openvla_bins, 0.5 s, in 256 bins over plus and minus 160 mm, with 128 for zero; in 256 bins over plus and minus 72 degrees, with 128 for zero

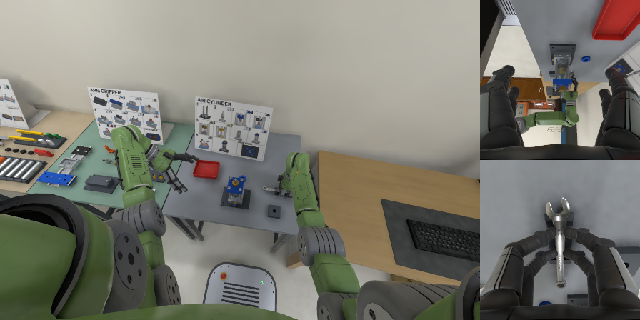R 224 157 882, 0 58 81, -14 80 -58, 8, tips 18 -11 146, 18 12 145, -18 11 145, -18 -11 145. L -217 58 727, 64 53 56, 15 -80 58, 126, tips 18 74 147, 18 -74 147, -18 -74 147, -18 74 147. Base. Camera 825, 0 -59 -81

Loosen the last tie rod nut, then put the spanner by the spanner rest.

128 128 128 128 128 128 33 128 98 144 128 169 156 127 169 157 128 87 158 128 128 128 128 128 128 255 128 128 128 128 128 128 128 128 128 128 128 128 128 128 128
